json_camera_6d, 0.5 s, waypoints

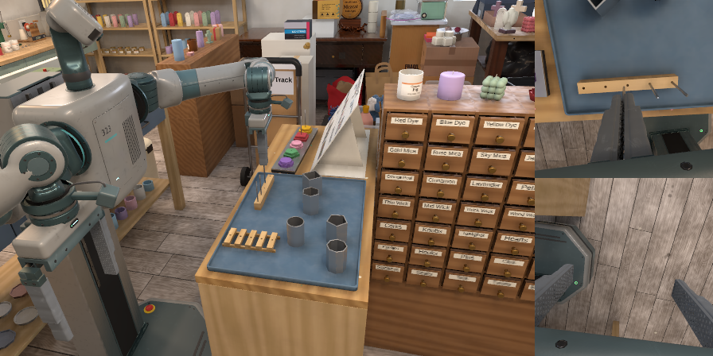R -290 194 650, 5 86 50, -18 50 -84, 128. L -12 -55 1263, 6 86 50, -17 51 -85, 3. Camera 715, -6 -86 -50
{"right": {"position": [-0.290, 0.194, 0.650], "rotation": [0.982, 0.045, -0.183, -0.181, 0.503, -0.845], "gripper": 0.128}, "left": {"position": [-0.012, -0.055, 1.263], "rotation": [0.984, 0.037, -0.174, -0.169, 0.505, -0.846], "gripper": 0.003}}

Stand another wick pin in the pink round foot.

{"right": {"position": [-0.291, 0.193, 0.651], "rotation": [0.982, 0.044, -0.183, -0.180, 0.501, -0.846], "gripper": 0.128}, "left": {"position": [0.060, -0.172, 1.419], "rotation": [0.984, 0.039, -0.171, -0.168, 0.505, -0.846], "gripper": 0.000}}
